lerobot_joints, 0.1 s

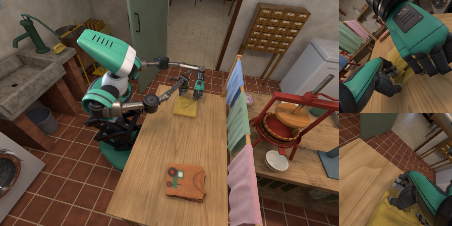R joints 97 -21 -84 46 91 -67 -26, 478 271 831, 0 -17 -98, -1 98 -17, 31, tips 15 24 124, 21 70 125, 4 70 125, -12 70 122, -27 72 109. L joints 84 48 -64 58 121 -87 -84, 599 273 832, 0 -20 -98, -1 98 -20, 30, tips 15 -24 124, 21 -70 125, 4 -69 125, -12 -70 122, -27 -71 109. Torso joints 155. Base. Camera 566 -710 1732, -11 64 -76, 97 23 5
{"right_j1.pos": 97.3, "right_j2.pos": -21.2, "right_j3.pos": -83.7, "right_j4.pos": 46.3, "right_j5.pos": 91.1, "right_j6.pos": -67.4, "right_j7.pos": -25.6, "right_grip.pos": 32, "right_thumb_x.pos": 14.9, "right_thumb_y.pos": 24.1, "right_thumb_z.pos": 124.1, "right_index_x.pos": 20.9, "right_index_y.pos": 69.6, "right_index_z.pos": 125.1, "right_middle_x.pos": 4.0, "right_middle_y.pos": 69.8, "right_middle_z.pos": 125.4, "right_ring_x.pos": -12.4, "right_ring_y.pos": 69.7, "right_ring_z.pos": 121.8, "right_little_x.pos": -27.4, "right_little_y.pos": 71.8, "right_little_z.pos": 109.1, "left_j1.pos": 83.8, "left_j2.pos": 48.1, "left_j3.pos": -63.7, "left_j4.pos": 57.8, "left_j5.pos": 120.9, "left_j6.pos": -86.5, "left_j7.pos": -84.0, "left_grip.pos": 32, "left_thumb_x.pos": 15.3, "left_thumb_y.pos": -24.1, "left_thumb_z.pos": 124.1, "left_index_x.pos": 21.0, "left_index_y.pos": -69.6, "left_index_z.pos": 125.1, "left_middle_x.pos": 3.8, "left_middle_y.pos": -69.4, "left_middle_z.pos": 125.3, "left_ring_x.pos": -12.4, "left_ring_y.pos": -69.9, "left_ring_z.pos": 121.7, "left_little_x.pos": -27.2, "left_little_y.pos": -71.5, "left_little_z.pos": 109.4, "t1.pos": 155.5, "forward.pos": 0.0, "left.pos": 0.0, "turn_left.pos": 0.0}

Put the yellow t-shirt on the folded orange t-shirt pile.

{"right_j1.pos": 97.0, "right_j2.pos": -23.2, "right_j3.pos": -83.3, "right_j4.pos": 43.7, "right_j5.pos": 90.7, "right_j6.pos": -66.5, "right_j7.pos": -26.6, "right_grip.pos": 32, "right_thumb_x.pos": 14.9, "right_thumb_y.pos": 24.2, "right_thumb_z.pos": 124.1, "right_index_x.pos": 20.9, "right_index_y.pos": 69.0, "right_index_z.pos": 124.8, "right_middle_x.pos": 4.0, "right_middle_y.pos": 69.8, "right_middle_z.pos": 125.4, "right_ring_x.pos": -12.2, "right_ring_y.pos": 70.3, "right_ring_z.pos": 121.5, "right_little_x.pos": -27.6, "right_little_y.pos": 72.3, "right_little_z.pos": 109.5, "left_j1.pos": 84.5, "left_j2.pos": 48.4, "left_j3.pos": -64.0, "left_j4.pos": 57.1, "left_j5.pos": 119.7, "left_j6.pos": -87.3, "left_j7.pos": -84.4, "left_grip.pos": 32, "left_thumb_x.pos": 15.3, "left_thumb_y.pos": -23.5, "left_thumb_z.pos": 124.0, "left_index_x.pos": 21.0, "left_index_y.pos": -69.4, "left_index_z.pos": 125.1, "left_middle_x.pos": 3.8, "left_middle_y.pos": -70.2, "left_middle_z.pos": 124.8, "left_ring_x.pos": -12.7, "left_ring_y.pos": -69.8, "left_ring_z.pos": 122.1, "left_little_x.pos": -27.2, "left_little_y.pos": -71.7, "left_little_z.pos": 109.4, "t1.pos": 155.5, "forward.pos": 0.2, "left.pos": 0.0, "turn_left.pos": 0.0}
